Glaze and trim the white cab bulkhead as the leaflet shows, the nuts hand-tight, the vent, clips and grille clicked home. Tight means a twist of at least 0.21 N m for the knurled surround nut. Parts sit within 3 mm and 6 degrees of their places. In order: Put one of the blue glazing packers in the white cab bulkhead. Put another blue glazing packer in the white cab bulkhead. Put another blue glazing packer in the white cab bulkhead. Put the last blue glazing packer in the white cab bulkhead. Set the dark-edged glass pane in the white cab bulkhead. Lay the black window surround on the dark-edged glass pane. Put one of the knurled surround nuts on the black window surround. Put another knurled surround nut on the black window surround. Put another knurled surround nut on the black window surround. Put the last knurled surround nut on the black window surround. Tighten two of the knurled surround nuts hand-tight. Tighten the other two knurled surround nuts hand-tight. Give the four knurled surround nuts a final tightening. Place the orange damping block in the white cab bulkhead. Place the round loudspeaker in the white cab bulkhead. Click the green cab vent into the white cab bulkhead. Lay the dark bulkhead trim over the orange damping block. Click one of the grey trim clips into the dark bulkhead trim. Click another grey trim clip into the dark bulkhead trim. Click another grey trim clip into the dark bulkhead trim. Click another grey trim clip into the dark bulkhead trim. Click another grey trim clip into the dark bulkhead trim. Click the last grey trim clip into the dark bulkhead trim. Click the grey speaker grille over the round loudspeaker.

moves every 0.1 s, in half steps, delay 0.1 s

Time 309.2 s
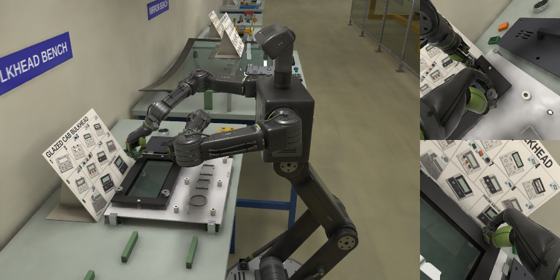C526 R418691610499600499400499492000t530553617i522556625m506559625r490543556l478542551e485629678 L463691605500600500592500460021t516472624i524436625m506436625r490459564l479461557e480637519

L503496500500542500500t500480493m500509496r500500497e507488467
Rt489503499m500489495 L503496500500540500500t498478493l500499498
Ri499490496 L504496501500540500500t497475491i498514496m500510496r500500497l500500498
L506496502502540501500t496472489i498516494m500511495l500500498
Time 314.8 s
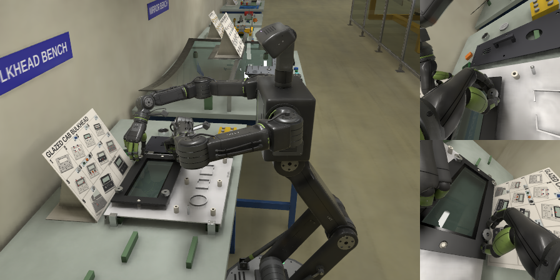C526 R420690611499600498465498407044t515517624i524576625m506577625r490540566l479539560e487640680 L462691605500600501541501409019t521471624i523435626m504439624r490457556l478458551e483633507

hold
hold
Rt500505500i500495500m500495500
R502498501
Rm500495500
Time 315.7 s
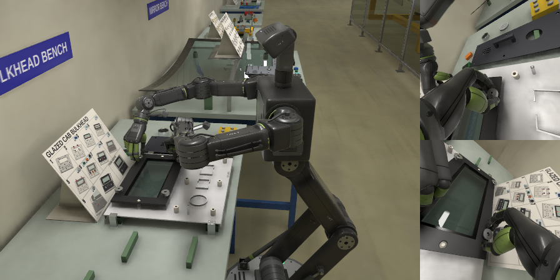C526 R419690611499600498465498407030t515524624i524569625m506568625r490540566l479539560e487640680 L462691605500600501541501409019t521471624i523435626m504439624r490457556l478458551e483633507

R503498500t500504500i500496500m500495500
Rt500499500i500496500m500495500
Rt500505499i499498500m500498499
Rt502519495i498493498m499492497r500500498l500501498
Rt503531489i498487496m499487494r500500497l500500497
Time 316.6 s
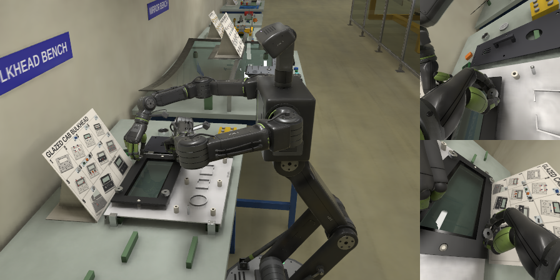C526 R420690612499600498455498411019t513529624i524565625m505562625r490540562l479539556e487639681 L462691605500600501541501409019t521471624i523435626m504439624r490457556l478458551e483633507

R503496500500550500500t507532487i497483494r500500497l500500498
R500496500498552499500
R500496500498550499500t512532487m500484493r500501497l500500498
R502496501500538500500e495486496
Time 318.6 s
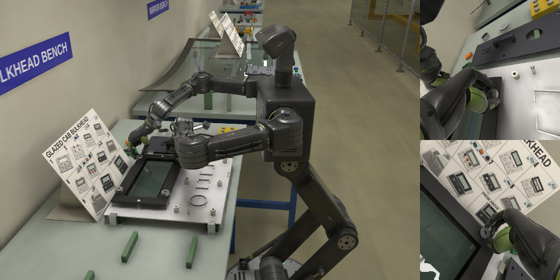C526 R419691614498600499401498488009t510534622i526564625m506553621r490543556l478541551e487633681 L462691605500600500542501409019t520472624i523436626m505440624r490457556l478458551e483633507

hold
hold
R507494480497514497500i499482493m499495497
R507494480497532497500
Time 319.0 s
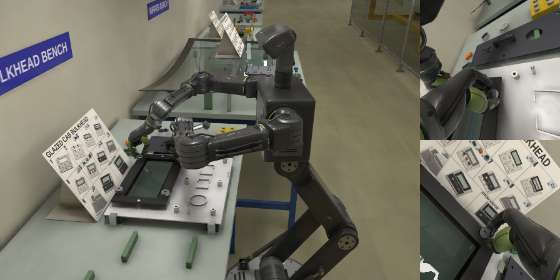C526 R419691614498600500401498490007t512535622i520563625m506552621r490543556l478541551e486633681 L462691605500600500542500409019t520472624i523436626m505440624r490457556l478458551e483633507

R505494478497538500500
R505496478497536500500t507525489i500485495m501500500
R503494479497522500500
R503494479498508499500
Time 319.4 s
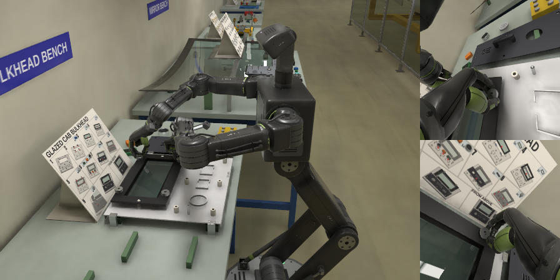C526 R420691614498600499402498517003t508537621i522563625m506549619r490543556l478541551e484633676 L462691605499600500542501409019t520472624i523436626m505440624r490457556l478458551e483633507

R503494481t511527489i498482494m499495499
hold
Ri498481494 L503498497500500500500
Rt512528488m500494498
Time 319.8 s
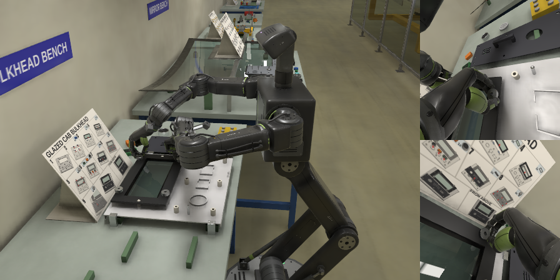C526 R420691614498600499402499520002t506538622i522562625m505548620r490543556l478541551e484634675 L462691605500600500542501409019t520472624i523436626m505440624r490457556l478458551e483633507

Rt512529487i498480493
hold
Rt512530487i497480493m500493497 L503498497500500500500
hold
hold
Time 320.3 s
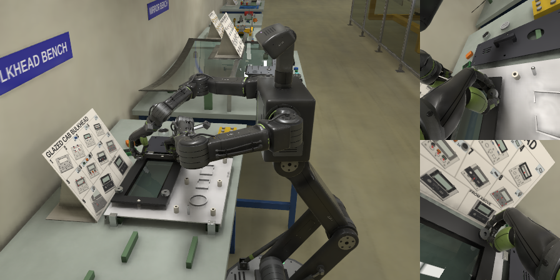C526 R419690614498600499402498520001t506538622i523561626m505548621r490543556l478541551e484633675 L463691605500600500544500410019t519471624i523436626m505439624r490457556l478458551e483633507

Rt512531486i497479492m500492496
Rt512531487 Lt490469487i498516494
Rt511525490i498483494m500496498r500499501l500500501 L501498498502504501500t495485496i500508498m501506498
R506496481t510506498i501497497m501510502r500499502l501499503 L501498498502506501500t500501500i500499500m500499500
R506492481t508485502i501511499m501519503r500497506l501498507 L501498498500506500500t499502500i500497500m500497500
R504488483t507479502i501513499m501523504r500498506l500499504 L501498498t498504500i499496500m500495500
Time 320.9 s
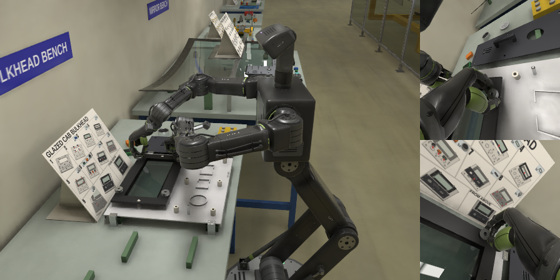C526 R419690614498600499402499520006t506537623i523563626m506553622r490542557l478541553e484633675 L462691605499600501542501409022t522473624i524434626m505439625r490457556l478458551e483633507

R503482484t509478501i500515500m500520502l500499502 L501494498t496510500i500489500m500487501r500502502l500501502
R504482493t509486499i500507500r500500502l500500502 L501490498t495511500m501487501r500501504l500501503
R504486498t503497500m500505500r500500502 L503484500t496506500r501503505l501503504
Rt500502500i500499500r500500502 L504478501t498501500i500499500m501497500r500501506l501501505
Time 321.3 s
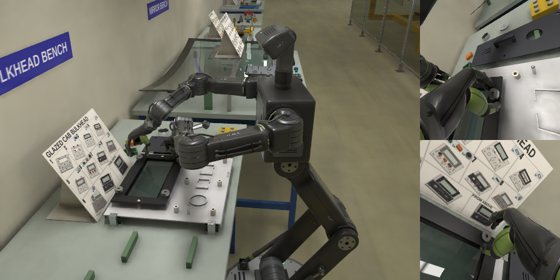C526 R420687611499600499402499519048t516514624i523577625m506576625r490540563l478539557e483632674 L462690604499600500541501409044t517484625i523424626m505425626r490459559l478459553e483632507

Rr500500502l501500501 L508468494
Rt499502500r500500502l501500501 L515460479m501500500r500499503l500500503
L526460454r500500502
L540466429t499500500r500500502l500500502
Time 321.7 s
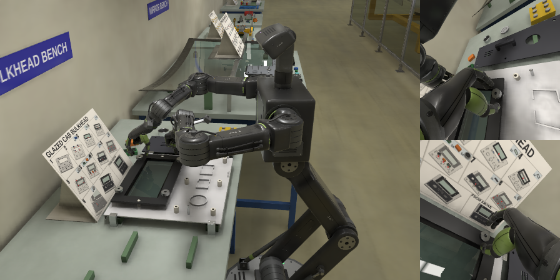C526 R420687612499600498402499519045t515517624i523576625m506576625r490540566l479539559e483632674 L464682602499600500541501409044t516483625i523424626m506424625r490459564l479461558e484629505

R504498498502488501500 L546470413e548480417
R503498500502468501500 L546472410r500500501
R502496501500456500500 L541474409
R502496501500454500500 L534474408
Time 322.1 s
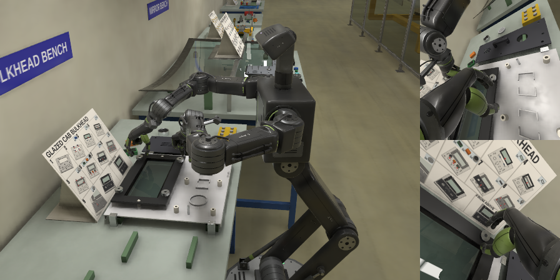C526 R420687611499600499400499503044t515517624i523576625m506576625r490540566l479539559e484632677 L473676583499600501541501409044t515483624i523424626m506424625r490460566l478461559e494625488

R502498501499454502500e513498527 L523478409500496500500
R502498501499454502500 L516482411500488500500
R502496501500456500500 L513484414500478497500
R502498501500456500500 L510482411500468497500e588498447
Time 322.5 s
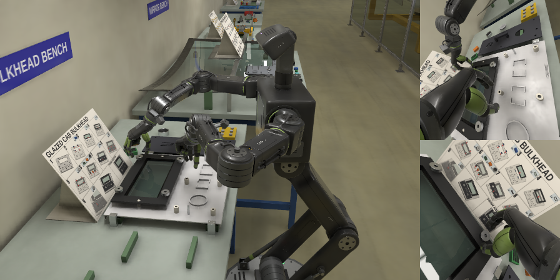C526 R420687611499600499405498468044t515517624i523576625m506576625r490540566l479539559e487632683 L478672563499600501547502412044t515483624i523424626m506424625r490460566l478461559e512625471

R502500501500454503500 L506482407498466499500e592496455
R502498501500454503500 L498486404498468499500
R503500503500454500500 L495488401498468499500
R502494501500454500500 L494486397497468500500
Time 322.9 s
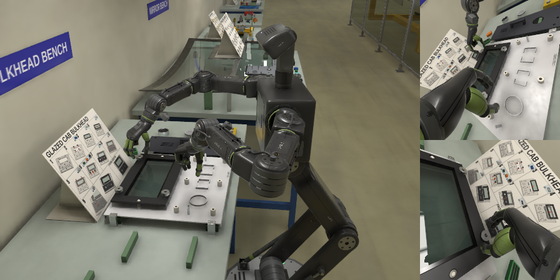C526 R420687611499600499421498438044t515517624i523576625m506576625r490540566l479539559e489633685 L478669542499600501567501426044t515483624i523424626m506424625r490460566l478461559e532625460

R502498501500464500500 L496488397498470499500
L499488394498472499500
L498486395500472500500
L495484395498470499500
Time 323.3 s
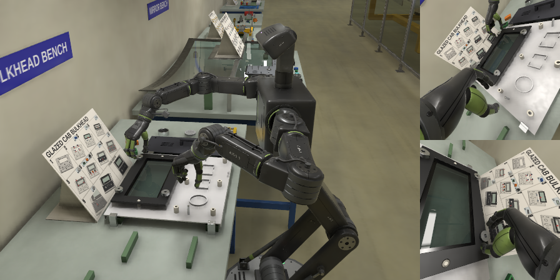C526 R420687611499600498436498424044t515517624i523576625m506576625r490540566l479539559e488635684 L477666519499600501582501443044t515483624i523424626m506424625r490460566l478461559e552628456

R503498503 L494482397498470499500
L495482398498470499500e544510504
L495484401499470502500e532512506
L493486401499470502500e526510504
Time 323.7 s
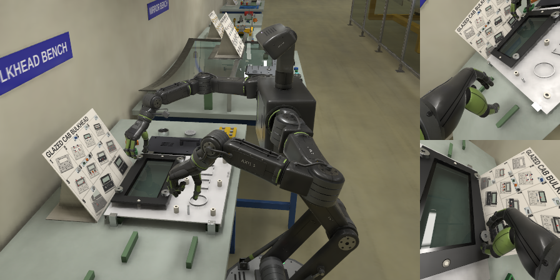C526 R420687611499600499435498424044t515517624i523576625m506576625r490540566l479539559e488635684 L476663496500600501593500464044t515483624i523424626m506424625r490460566l478461559e565630456

L493488410498474499500e514504502
L496492425498478499500
L498494453497486500500
L500496482499494502500
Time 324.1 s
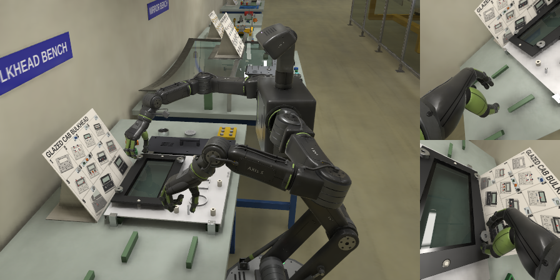C526 R420687611499600499435498424044t515517624i523576625m506576625r490540566l479539559e488635684 L474662477500600501598500481044t515483624i523424626m506424625r490460566l478461559e569632457

hold
hold
hold
hold
hold
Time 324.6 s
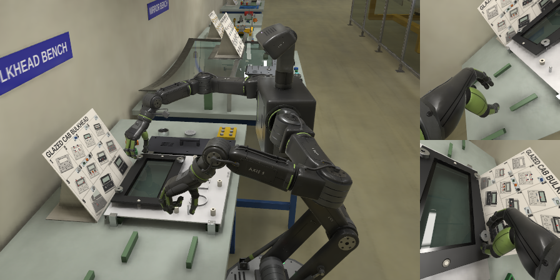C526 R420687611499600499435498424044t515517624i523576625m506576625r490540566l479539559e488635684 L474661476500600500598501483044t515483624i523424626m506424625r490460566l478461559e570632457

L502498507
hold
hold
hold
R503506503
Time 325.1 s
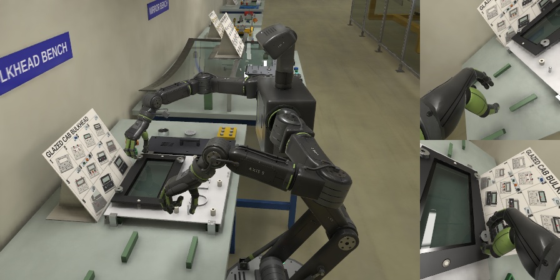C526 R420687611499600499435498424044t515517624i523576625m506576625r490540566l479539559e488635684 L474662476500600500598500482044t515483624i523424626m506424625r490460566l478461559e570632457

R503514503
R502516504
R500512503
R502506501
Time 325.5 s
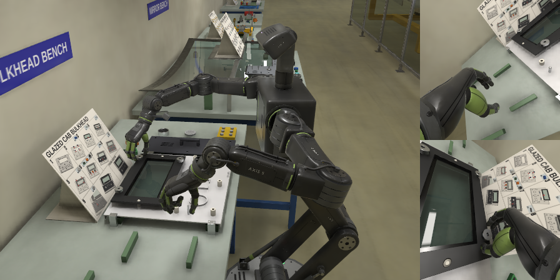C526 R420690611499600499435498424044t515517624i523576625m506576625r490540566l479539559e489636684 L474662476500600500598500482044t515483624i523424626m506424625r490460566l478461559e570632457

hold
hold
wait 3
R502496504
hold
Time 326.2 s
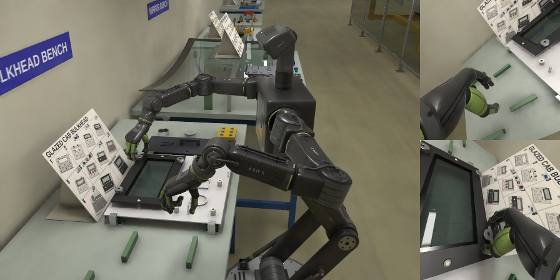C526 R420690611499600499435498424044t515517624i523576625m506576625r490540566l479539559e489637684 L474662476500600500598501482044t515483624i523424626m506424625r490460566l478461559e570632457

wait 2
Rt500505500i500495500m500495500
hold
Ri500496500m500495500
Rt500504500i500496500m500495500
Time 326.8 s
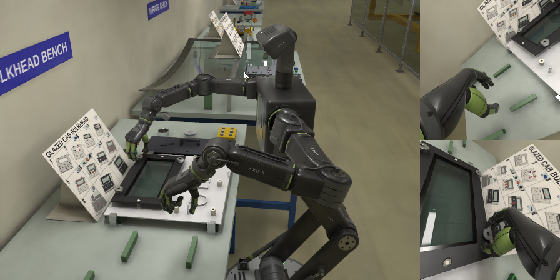C526 R420690612499600499435498424037t515520624i523572625m506573625r490540566l479539559e489637684 L474662476500600500598500482044t515483624i523424626m506424625r490460566l478461559e570632457

Ri500496500m500495500
Rt500504500i500496500m500495500
Rt500504500i500496500m500495500
Rt500504500i500496500m500495500
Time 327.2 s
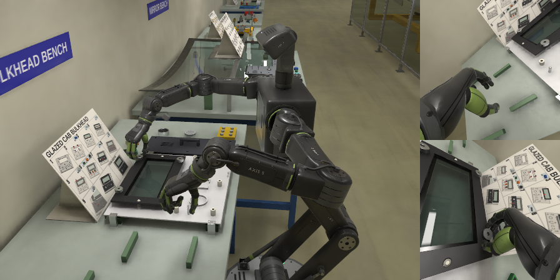C526 R420690612499600499435498424028t515524624i523568625m506567625r490540566l479539559e489637684 L474662476500600500598500482044t515483624i523424626m506424625r490460566l478461559e570632457

Rt500504500i500495500m500498500
Rt500501500i500499500
Rt501513496i499494498m500494497r500500499l500500499
Rt502525492i498488496m499488495r500500497l500500497
Rt503532487i498484494m499484492
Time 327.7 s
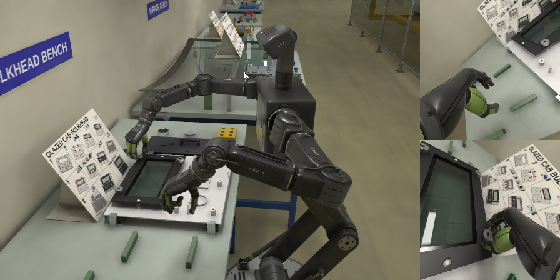C526 R420690612499600499435498424021t516528624i524565625m506564625r490540565l479539559e489637684 L474662476500600500598500482044t515483624i523424626m506424625r490460566l478461559e570632457

Rr500500497l501500497
Rt503531487i498483494m500483493r500500497l501501498
Rm500484493l501501498
Rr500500497l500500498
hold
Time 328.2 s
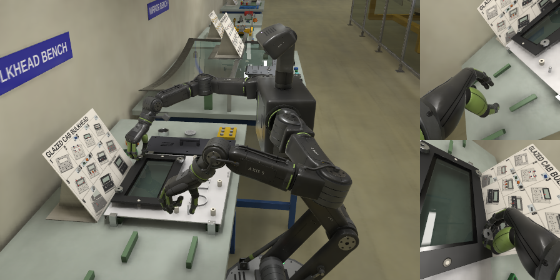C526 R420690612499600499435498424019t516529624i525564625m506563625r490540561l479540555e489637684 L474662476500600500598500482044t515483624i523424626m506424625r490460566l478461559e570632457

Rr500501497l500500498
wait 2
R504498501500514500500t503531487r499501498l500501499
R504498501500530500500
R504498501500536500500e500480503
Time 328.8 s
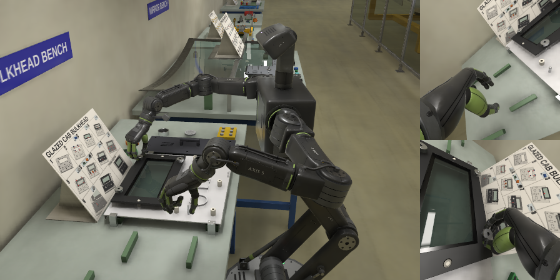C526 R420690612499600499432498427019t515529624i525564625m506563625r490541557l479540552e489636685 L474662476500600500598500482044t515483624i523424626m506424625r490460566l478461559e570632457

R503500503500536500500t506531487m499483492r500502499l500501499
R500498503500538500500
R500498503498538499500t510531488m498481492
R500498503498538499500
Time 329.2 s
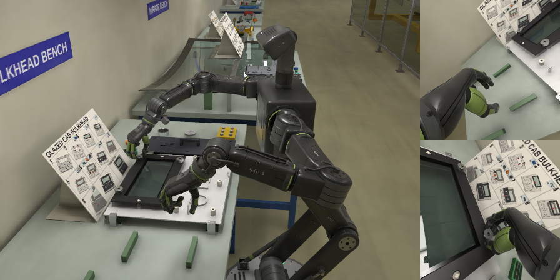C526 R420690611499600499415498448019t510530623i526563625m507565625r490543556l478542551e488633685 L474662476500600500598501482044t515483624i523424626m506424625r490460566l478461559e570632457

R500498506500536500500t514531487i496486495
R503498503500528500500
R503498500500520500500t515531487i495484494m501485493
R503498500500514500500
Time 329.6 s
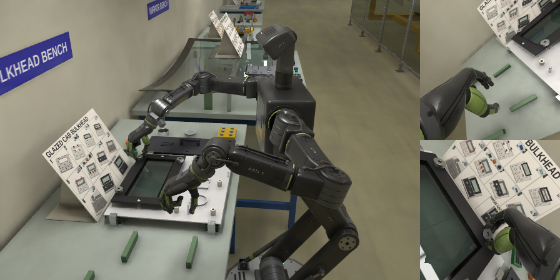C526 R420690612499600499405498470017t509530623i526563625m505562625r490543556l478542551e488633683 L474662476500600500598500482044t515483624i523424626m506424625r490460566l478461559e569632457

R503496500500512500500t516531487i496483494m500485493
R504498501500514500500
R502498501500496500500t518532486i496482493
hold
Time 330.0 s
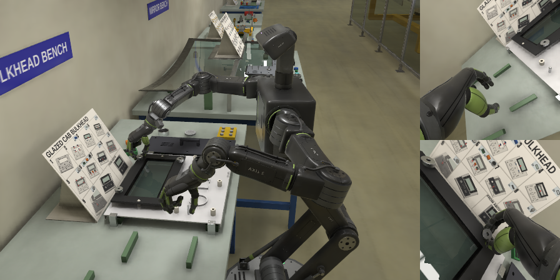C526 R420690612498600499402498480017t509530623i525564625m506561625r490543556l478542551e487634682 L474662476500600500598500482044t515483624i523424626m506424625r490460566l478461559e569632457

Ri496480492m499491495
Rm500494497
hold
R505496491499504502500m500496498
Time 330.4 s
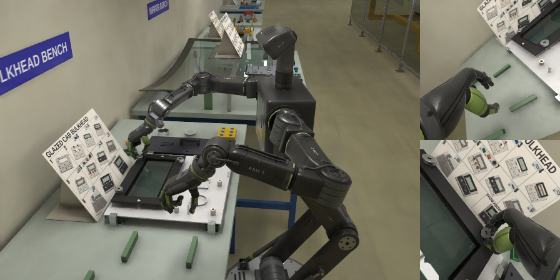C526 R419690613498600499403498476014t514531623i523565625m506555622r490543556l478542551e487634683 L474661477500600500598501482044t515483624i523424626m506424625r490460566l478461559e569632457

R505496491497514500500
R505498491498522499500
R503496490498524499500
R503496490499520502500
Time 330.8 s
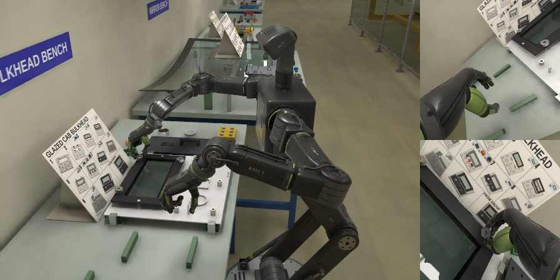C526 R420690613499600499401498488013t513532623i523565626m505555622r490543556l478542551e487634682 L474661477500600500598500482044t515483624i523424626m506424625r490460566l478461559e569632457

Rt515530486i497478491m500497499
Rm500500501
hold
hold
R501498498500500500500t514527488i500480493m500495497
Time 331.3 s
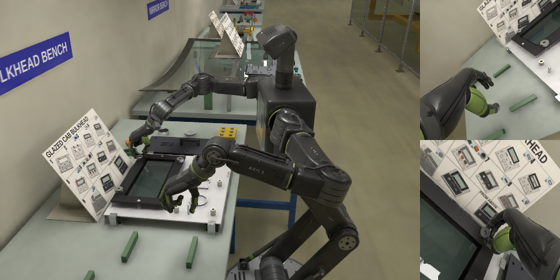C526 R420691614498600500400498495010t513533623i521565625m505553622r490543556l478542551e486634680 L474661477500600500598500482044t515483624i523424626m506424625r490460566l478461559e569632457

hold
hold
hold
Rt510525490m500501500
R502496486t505513496i498490497m500501500
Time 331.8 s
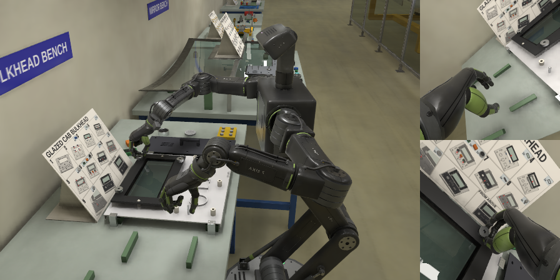C526 R420691615498600500400498495008t516533623i524564625m505548619r490543556l478542551e486634681 L474661477500600500598500482044t515483624i523424626m506424625r490460566l478461559e569632457

R501496480497498500500t500499500i500501500
R501496480t501498500i500502500m500502500
Rt503497500i501505500m500504501
R505496488498498499500t504491500i500512500m500517503r500498502l500499502
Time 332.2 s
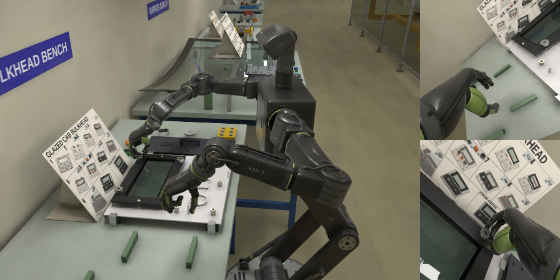C526 R419690614498600500400498495013t512529623i524566625m505549618r490543556l478542551e486634680 L474661477500600500598500482044t515483624i523424626m506424625r490460566l478461559e569632457

Rt505476501i500522500m501535506r500499504l500499503
R502496489t502472500i500522500m501548505r500498507l501498506
Rt499482501i500513500m501533502l500499504
Rt498494500m500510501r500500504l500500502
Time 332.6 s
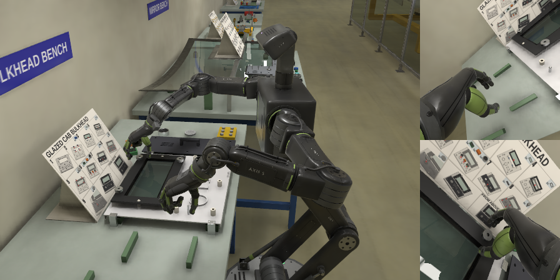C526 R419690611498600499400498494071t517504624i524590626m506590625r490541561l478540555e486634679 L474662476500600500598500483044t515483624i523424626m506424625r490460566l478461559e570632457

Rm500497501r500500502l500500502
Rr500500502
hold
R502496501r500500502l501500501
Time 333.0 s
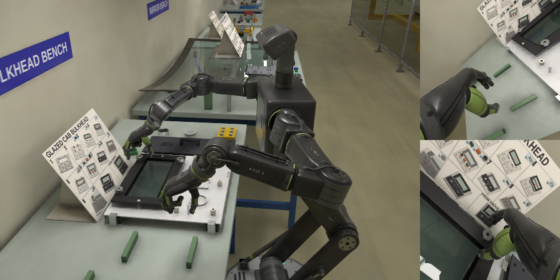C526 R420690612498600499400498494075t515502624i524591626m506592625r490541564l478540558e486634679 L474661476500600500598501482044t515483624i523424626m506424625r490460566l478461559e570632457

R502492501r500499501
R503484503
R505476504l500499501
R503464508
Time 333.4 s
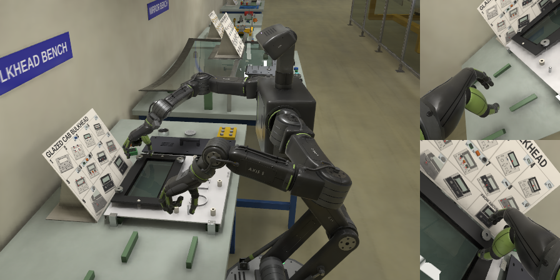C526 R420688612499600499400498494075t515502624i524591626m506592625r490540566l479540559e486634680 L474662476500600500598500482044t515483624i523424626m506424625r490460566l478461559e569632457

R503452515
R504450538
R508454570500502500500e529478552
R511470594500504500500e540482564
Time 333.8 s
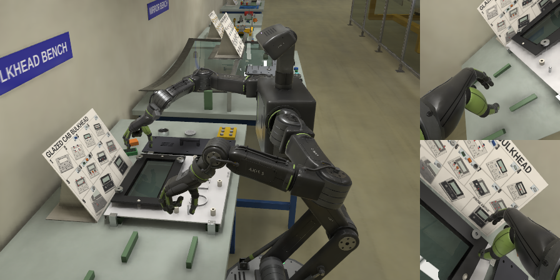C526 R420679618498600499400498495074t515502624i524591626m506592625r490540566l478539559e488630683 L474662476500600500598501482044t515483624i523424626m506424625r490460566l478461559e569632457

R514486604500506500500e549490569
R517500607
R517498607498504499500
R515498608498506499500
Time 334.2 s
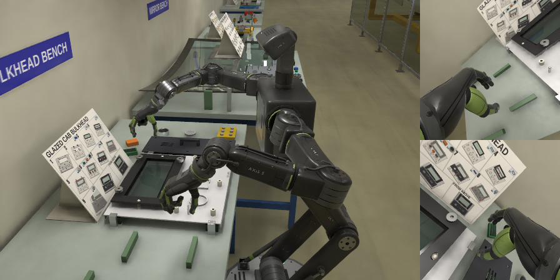C526 R423676640498600499400498498074t515502624i524591626m506592625r490540566l478539559e498628698 L474662477500600500598501482044t515483624i523424626m506424625r490460566l478461559e570632457

R515500611501506498500
R517500609501504498500e560498546
R517500609500504500500e559498542
R516500604500504500500e555502534
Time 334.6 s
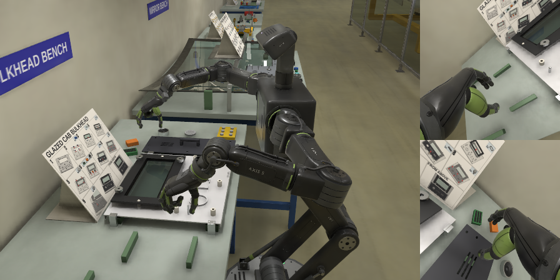C526 R426677664499600499400499502074t515502624i524591626m506592625r490540566l478539559e511629710 L474662476500600500598501482044t515483624i523424626m506424625r490460566l478461559e569632457

R516498604500504500500e553500530
R514498604500506500500
R512496603500506500500
R514498607
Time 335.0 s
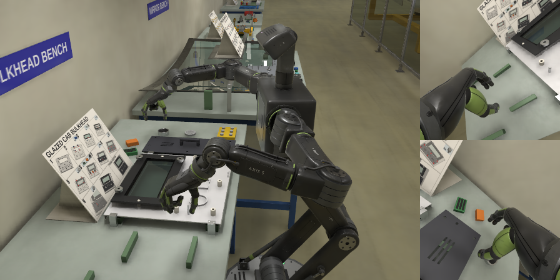C526 R429677686499600499400499506074t515502624i524591626m506592625r490540566l478539559e523629717 L474661477500600500598501482044t515483624i523424626m506424625r490460566l478461559e569632457

R514498610500504500500
R514498607500506500500
R514498607500506500500
R512498605501506498500
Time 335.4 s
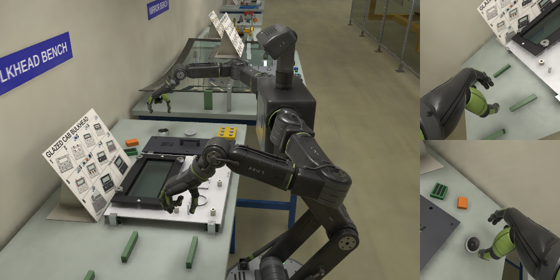C526 R432677710499600499400499509074t515502624i524591626m506592625r490540566l478539559e531630720 L474661477500600500598501482044t515483624i523424626m506424625r490460566l478461559e569632457

R512498605
R514498607502504501500
R515498605502506501500
R512506590e491496498 Le498500499
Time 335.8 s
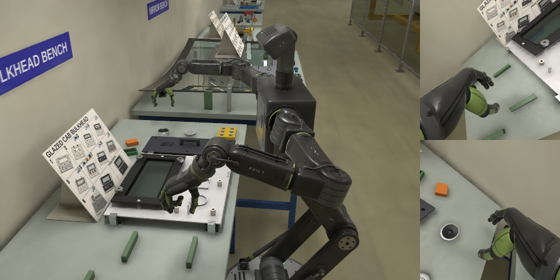C526 R434677733499600499401500513074t515502624i524591626m506592625r490540566l478539559e533630721 L474661477500600500598501482044t515483624i523424626m506424625r490460566l478461559e569632457

R508518565500502500500
R504516538
R502508513
hold
